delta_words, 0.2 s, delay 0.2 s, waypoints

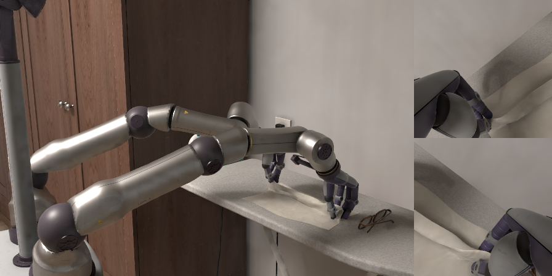R 363 592 1369, 1 100 0, 81 -1 59, 0, tips 17 36 137, 22 52 137, 5 51 137, -12 53 134. L 205 559 1570, 2 100 2, -81 3 -59, 0, tips 15 -45 135, 23 -59 139, 5 -62 135, -12 -56 134. Camera 1488, 0 26 97, 100 1 0

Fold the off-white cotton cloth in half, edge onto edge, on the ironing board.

R down 3 away 1 tipaway 0t502520494i499490496m500497498r500500500 L left 2 down 5 near 2 tipleft 1t502495498i500506497m500496501r499493500
